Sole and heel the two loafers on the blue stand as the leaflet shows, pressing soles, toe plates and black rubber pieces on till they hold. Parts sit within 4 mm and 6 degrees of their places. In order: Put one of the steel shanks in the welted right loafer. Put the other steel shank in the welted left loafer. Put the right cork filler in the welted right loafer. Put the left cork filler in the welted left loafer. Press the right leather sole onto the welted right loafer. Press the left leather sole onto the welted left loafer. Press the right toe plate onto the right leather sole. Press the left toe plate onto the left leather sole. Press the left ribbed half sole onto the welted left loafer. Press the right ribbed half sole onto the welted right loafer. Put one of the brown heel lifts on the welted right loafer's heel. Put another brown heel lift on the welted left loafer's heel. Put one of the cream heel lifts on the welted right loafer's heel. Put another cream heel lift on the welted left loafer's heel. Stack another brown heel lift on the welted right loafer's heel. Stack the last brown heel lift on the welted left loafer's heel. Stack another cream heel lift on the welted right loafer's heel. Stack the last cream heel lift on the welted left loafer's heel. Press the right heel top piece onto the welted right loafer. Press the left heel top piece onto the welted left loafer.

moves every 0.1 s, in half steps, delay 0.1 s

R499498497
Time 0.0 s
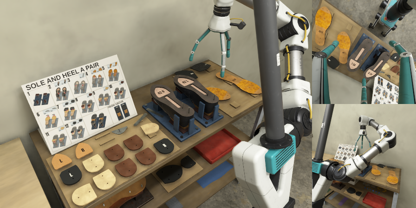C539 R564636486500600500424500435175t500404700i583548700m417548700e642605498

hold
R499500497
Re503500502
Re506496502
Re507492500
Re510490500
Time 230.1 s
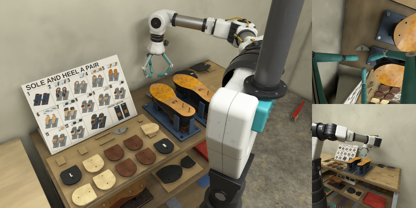C539 R500681522491599491539495408036t500475667i521512667m478512667e593613505

R496524501
R497526500
R497526500500500503500
R497526500498500504500
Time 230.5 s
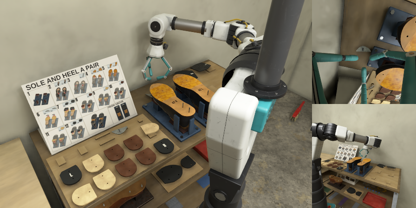C539 R499685522491599490539494408036t500475667i521512667m478512667e592614505

R497524500
R497524500
R498526497498500501500
R498526497
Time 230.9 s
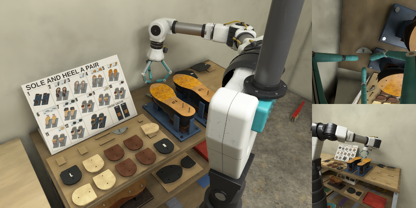C539 R499691522489599489539494408036t500475667i521512667m478512667e592616505

R498524497
R499524496
R499522496
R499514496
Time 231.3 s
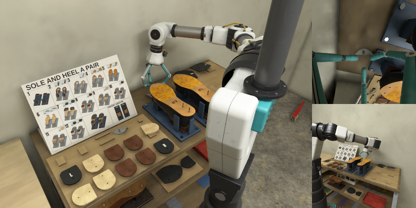C539 R498695522489599488539493408036t500475667i521512667m478512667e592618504

R499506496
hold
hold
hold
hold
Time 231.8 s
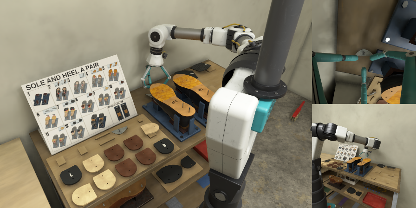C539 R498697522489599488539493408036t500475667i521512667m478512667e592618504

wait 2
R502518499500502500500
R502538499497504500500
R502554499497506500500
R500556497496506501500
R499550496
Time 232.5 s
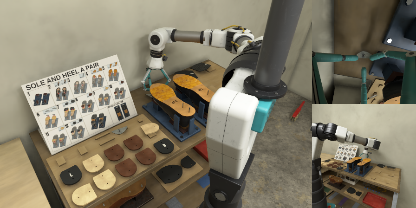C539 R498702522489599487537492407036t500475667i521512667m478512667e591620504

R499540496
R499524496
R499512496
hold
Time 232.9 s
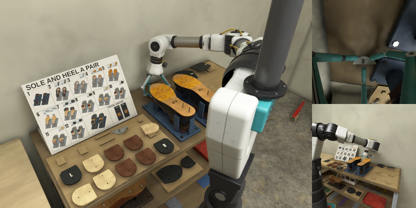C539 R498710522488598486535491407036t500475667i521512667m478512667e590623503

hold
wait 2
R502498499
R502500499
R502504499
